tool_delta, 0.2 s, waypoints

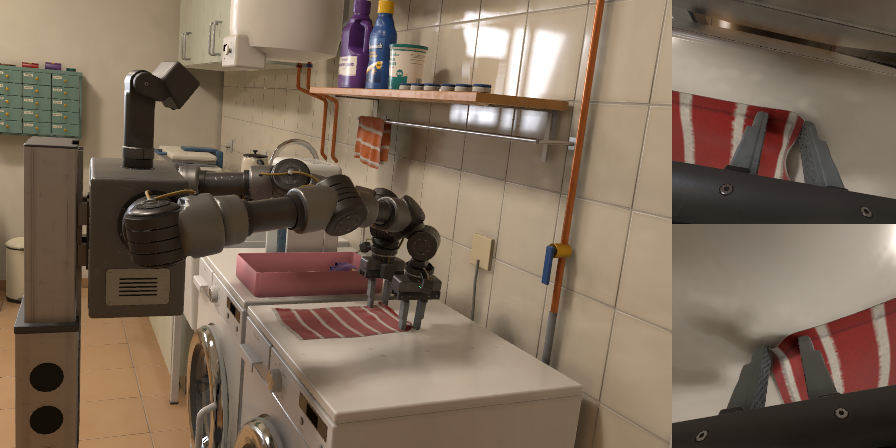R 222 511 1523, -5 99 9, -94 -1 -35, 29. L 154 511 1680, -3 100 -1, 94 3 35, 31. Base. Camera 1375, 2 18 98, 100 -8 0

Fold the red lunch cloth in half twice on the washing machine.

R501505501500500500491 L501496501500500500490 B500500500
